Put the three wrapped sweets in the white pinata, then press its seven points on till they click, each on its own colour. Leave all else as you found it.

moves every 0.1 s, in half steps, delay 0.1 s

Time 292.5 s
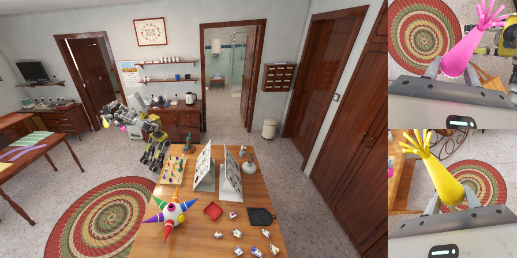C531 R244709634509570429401500488052e235687744 L300711612484597520579500561052e372692593

B577505562
B577505561
B577504561
B577504562
B577504562
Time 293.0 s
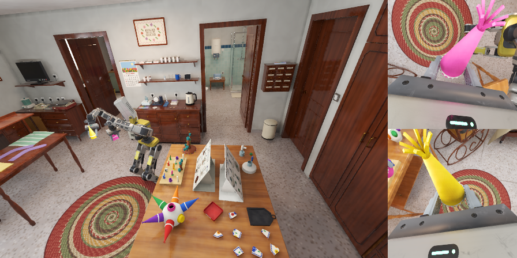C531 R238709574526570433407500464052e200687671 L298711567480597516561500579052e373692564

B576504561
B575504559
B573504558
B572504558
B571504557
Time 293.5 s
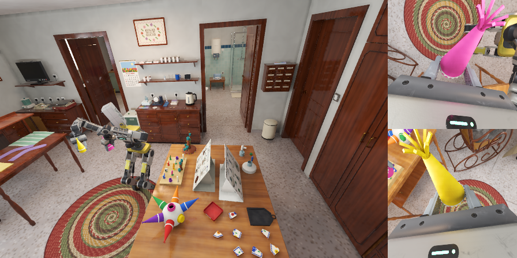C531 R246709522540570441417500444052e186687608 L306711528477597511542500591052e380692542

B570504556
B568503554
B566503553
B564503551
B562503550
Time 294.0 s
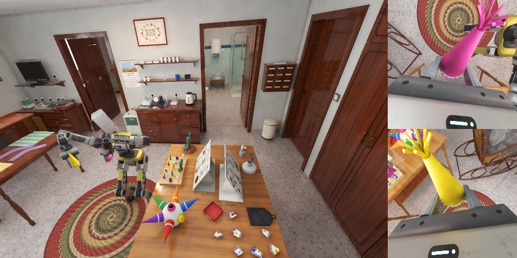C531 R263709476552570450431500428052e187687550 L320711495475597506522500597052e389692524

B560502548
B557502546
B555502544
B552502542
B550502540
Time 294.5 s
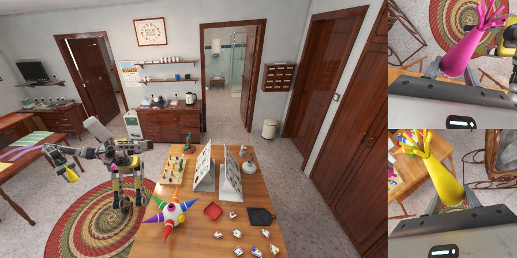C531 R284709441559570460444500417052e197687501 L338711469474597501505500600052e400692510

B547502537
B544501535
B540501532
B537501530
B534501527
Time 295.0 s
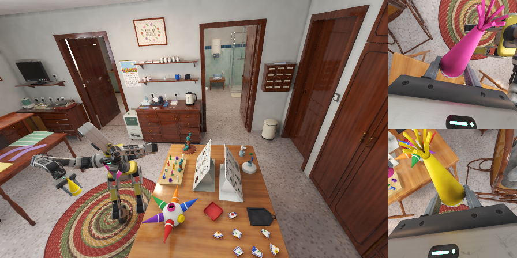C531 R305709417564570468456500410052e209687466 L354711452474597498492500600052e410692501

L500500500 B531501525
R497500501 B528501522
B524500519
B521500517
L497500501 B517500514
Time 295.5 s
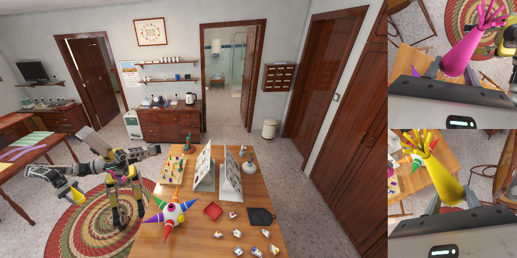C531 R319709403567570474463500407052e219687446 L365711442474597496483500599052e417692496

B514500511
B510500508
B506500505
hold
B502500504
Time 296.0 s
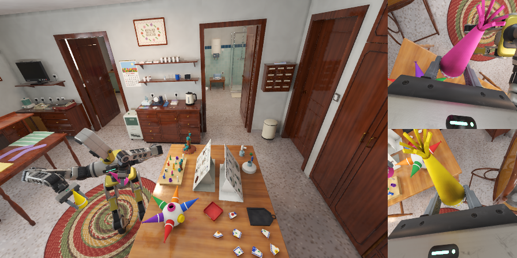C531 R325709398568570476466500406052e223687439 L370711439475597495480500598052e419692495

B504500511
L501500498 B507500520
B510500528
L502500501 B513501536
B515501543
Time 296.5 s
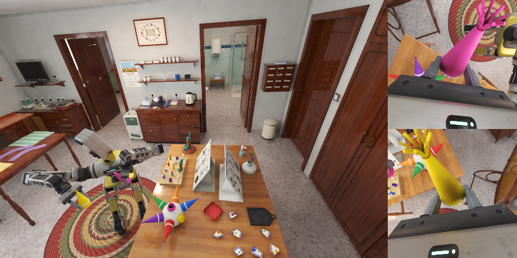C531 R332709397569570479471500404052e228687432 L374711440475597494475500597052e421692498

R503500499 B517501551
R502500501 B520501557
R502500501 B522501563
B524501569
B525502574
